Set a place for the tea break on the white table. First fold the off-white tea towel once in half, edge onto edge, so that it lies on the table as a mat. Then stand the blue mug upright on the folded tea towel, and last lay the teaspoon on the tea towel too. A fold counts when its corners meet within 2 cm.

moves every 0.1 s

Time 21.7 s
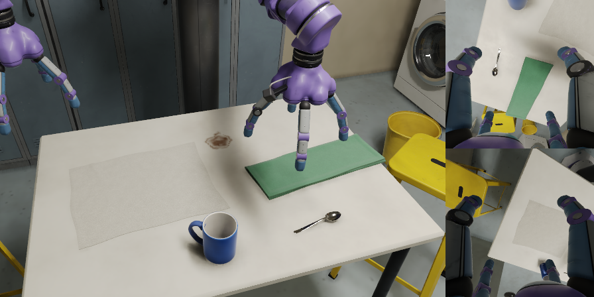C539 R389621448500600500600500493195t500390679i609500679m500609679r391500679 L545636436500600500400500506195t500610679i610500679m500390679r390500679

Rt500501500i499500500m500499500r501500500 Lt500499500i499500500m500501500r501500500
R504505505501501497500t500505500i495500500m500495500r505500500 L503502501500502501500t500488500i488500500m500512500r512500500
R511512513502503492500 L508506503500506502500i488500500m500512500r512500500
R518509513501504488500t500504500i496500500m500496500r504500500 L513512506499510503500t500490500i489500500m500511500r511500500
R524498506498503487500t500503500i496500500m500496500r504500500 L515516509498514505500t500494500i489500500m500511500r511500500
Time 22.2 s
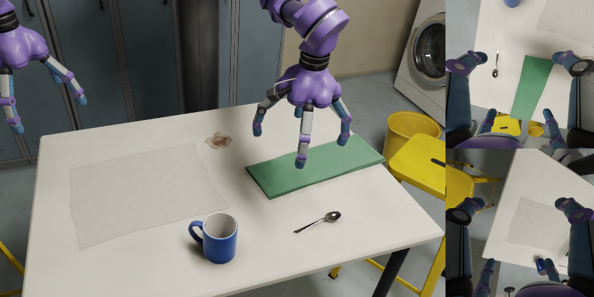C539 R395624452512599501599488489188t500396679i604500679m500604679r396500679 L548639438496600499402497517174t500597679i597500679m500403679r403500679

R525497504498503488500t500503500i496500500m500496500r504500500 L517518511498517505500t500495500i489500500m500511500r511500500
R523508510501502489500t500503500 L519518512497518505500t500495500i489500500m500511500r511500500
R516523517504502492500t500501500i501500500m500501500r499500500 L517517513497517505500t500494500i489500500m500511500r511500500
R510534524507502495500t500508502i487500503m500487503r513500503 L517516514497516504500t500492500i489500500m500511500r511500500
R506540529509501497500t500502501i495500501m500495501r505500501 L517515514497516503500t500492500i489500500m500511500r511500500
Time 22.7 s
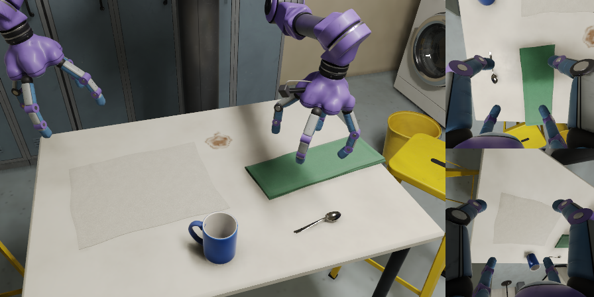C539 R405634460527596505595474484173t500403680i596500681m500596681r404500681 L557648444487599496412491547146t500587679i579500679m500421679r421500679

R502542533511501498500t500511502i481500502m500481502r519500502 L517515514496517503500t500491500i488500500m500511500r511500500
R502541535511502498500t500500499i500500499m500500499r500500499 L517515515496518503500t500491500i488500500m500512500r512500500
R507539534510503496500t500496498i508500498m500508498r492500498 L516514517496518502500t500491500i488500500m500512500r512500500
R515529523507503494500 L516513517495517502500t500491500i488500500m500512500r512500500
R523510503502503492500 L515513518495517502500t500491500i488500500m500512500r512500500
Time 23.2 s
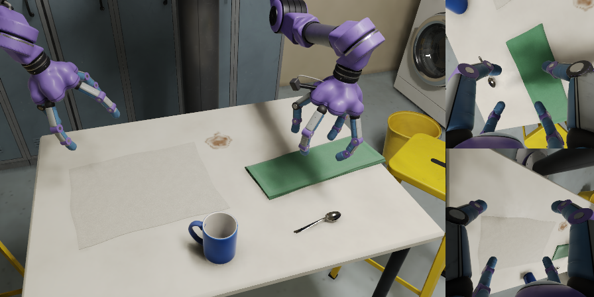C539 R408651475534592519593471477176t500401679i597500680m500596680r403500680 L565654451482598493430492571118t500574679i564500679m500436679r436500679

R529497489498503491500 L515512518495517501500t500489500i488500500m500512500r512500500
R529496486498503492500 L514512518495518501500t500488500i487500500m500512500r512500500
R527501490499503493500 L513510519495518501500t500488500i487500500m500513500r513500500
R527508494500503493500 L512510519495517500500t500487500i487500500m500513500r513500500
R526513497501503494500 L512509520494517500500t500487500i487500500m500513500r513500500
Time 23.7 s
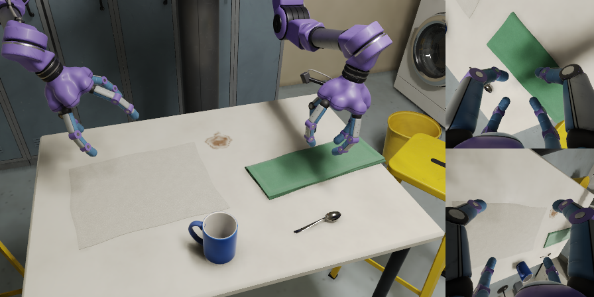C539 R425652470548586515586457472179t500400679i599500679m500599679r401500679 L572660462478597489460501592078t500554679i543500679m500456679r456500679

R526515497502503495500 L511508520494518500500t500487500i494500500m500506500r506500500
R528515497503503496500 L510508520495518499500t500487500i495500500m500506500r506500500
R529516496503503496500 L509507520495517499500t500494499i498500499m500502499r502500499
R530516495503503497500 L508506520494517499500t500493497i487500495m500514495r514500495
R532515493503503498500 L508505520494518499500t500496500i499500500m500501500r501500500
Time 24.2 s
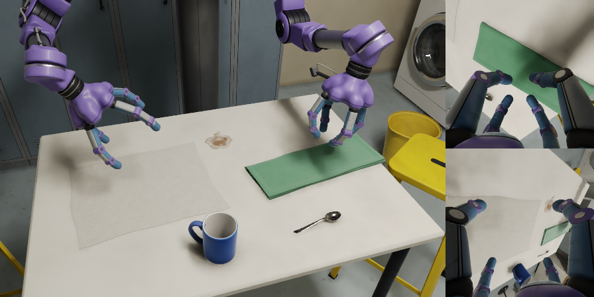C539 R440660468556581517581452465179t500400679i599500679m500599679r401500679 L577664473475596486491512599051t500539677i532500677m500468677r468500677

R533515491503503499500 L507505520495518499500t500492498i490500496m500510496r510500496
R534514490503503499500 L506504520495517498500t500483493i479500489m500521489r521500489
R537513488503503500500 L505504520495517498500t500499500i500500501m500500501r500500501
R539511487503503502500 L504504520495518498500t500505503i511500505m500489505r489500505
R541509485503503503500 L504503520495518498500
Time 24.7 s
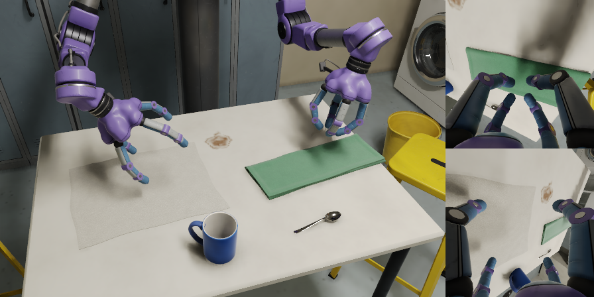C539 R459667461557580519578455458179t500400679i599500679m500599679r401500679 L580666483474595485524522595045t500534678i530500677m500470677r470500677

R543507484503503504500 L503502520495517499500
R539505486502502504500 L502501521495517499500
R528502491501501503500 L501501521495518498500
R513500496 L500500520495518498500
L500501519495518498500
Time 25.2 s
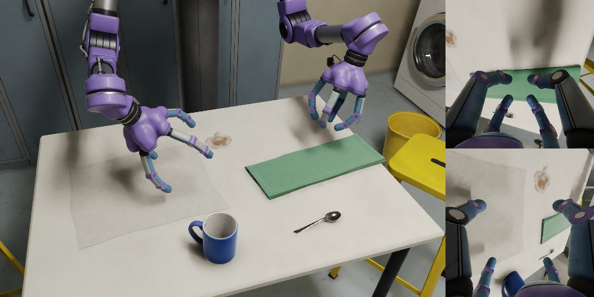C539 R473669456554582521579459455179t500400679i599500679m500599679r401500679 L581666493473595484551528581052t500536679i535500679m500465679r465500679

R501500500 L500501520495518498500
L498499520495517498500
L497499519496517498500
L497499517496516498500
L498499513497512499500
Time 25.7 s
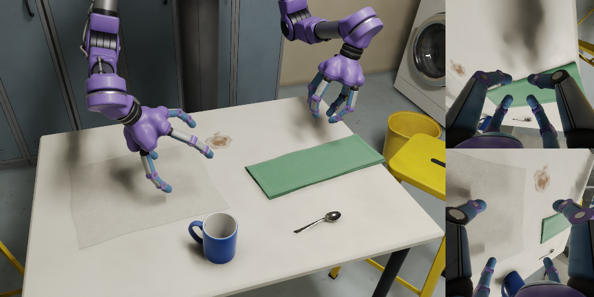C539 R473669456554582520579459455179t500400679i599500679m500599679r401500679 L580666503472595484574532559052t500536679i535500679m500465679r465500679

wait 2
L500501500
L500500500500500500500
L500500500
R500501500
R500511500
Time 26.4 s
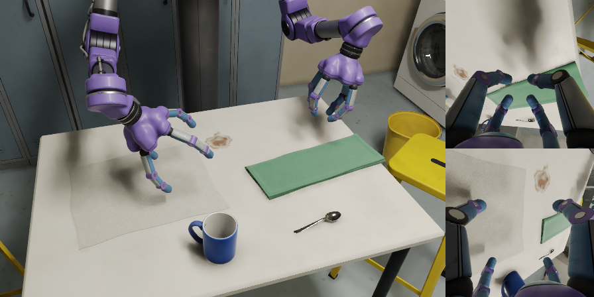C539 R473669456554582520579459455179t500400679i599500679m500599679r401500679 L580666504472594484577533554052t500536679i535500679m500465679r465500679

R500521500
R500524500
R500519500
R500511500
hold
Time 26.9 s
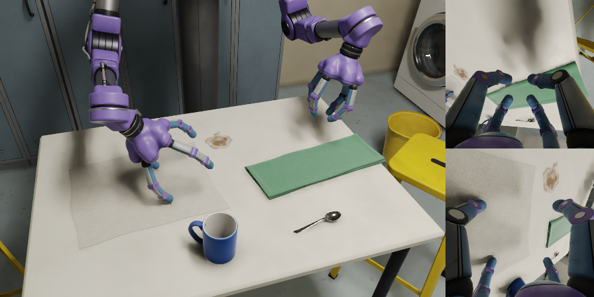C539 R473678456554582521579459455179t500400679i599500679m500599679r401501679 L580666505472594484577533555052t500536679i535500679m500465679r465500679

R500503500
Rr498498500
hold
R499502505r497498499
R498502516501500498500
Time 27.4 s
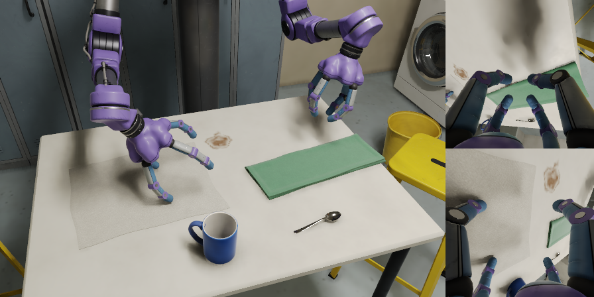C539 R473678456553582520580460455179t500401679i599500679m500599679r401501679 L580666505472594484577533555052t500536679i535500679m500465679r465500679

R496502525501500497500r498497499
R496502529501500497500
R496501530502499497500t500498500
R496501531502499496500t500497500r501498500
R496501531502500496500
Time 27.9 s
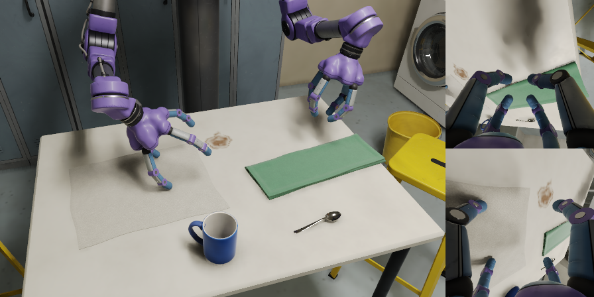C539 R472677470556580521578457455178t500402679i599500679m500599679r399500678 L580666505471594484577533555052t500536679i535500679m500465679r465500679

R496502531502500496500t500497500
R496502531502500496500t500496500r501499501
R496502531502499496500r501499501
R497502531502499496500t500495499
R499502531502500496500r502499501
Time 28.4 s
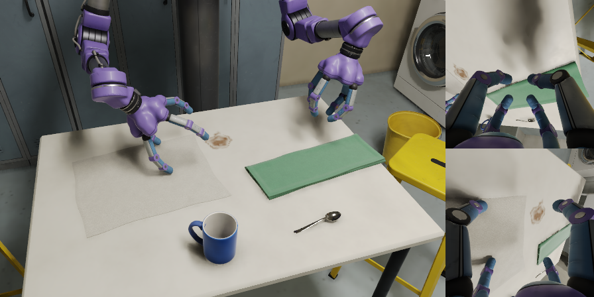C539 R470677486559578523577455455178t500402680i599500679m500599679r400499679 L580666505471594484577533555052t500536679i535500679m500465679r465500679

R502502530503500495500t500495499
R507501528503500494500t500495499
R513501525503499493500t500496499r501499500
R519501521503499493500
R523501516503500493500t500497499
